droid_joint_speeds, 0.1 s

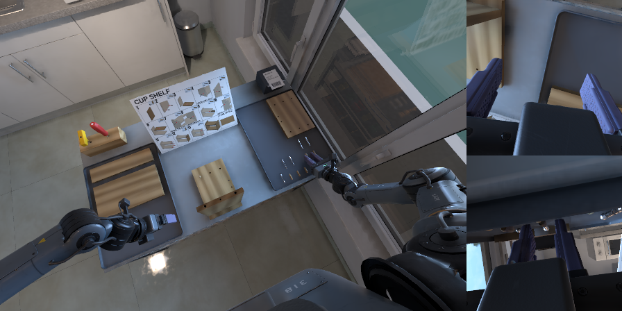R joints 12 53 -98 59 50 -6 -92, 347 -492 25, 82 2 -57, -2 100 0, 26. L joints 73 58 -113 121 -49 -20 -37, 313 214 212, 0 -21 -98, 1 98 -21, 94. Torso joints 653. Base. Camera 209 -21 958, 30 -13 -94, -40 -92 0

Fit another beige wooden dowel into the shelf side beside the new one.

[0.00, 0.00, 0.00, 0.00, 0.00, 0.00, 0.00, 0.72, 0.00, 0.00, 0.00, 0.00, 0.00, 0.00, 0.00, 0.00, 0.000, 0.000, 0.000, 0.00]
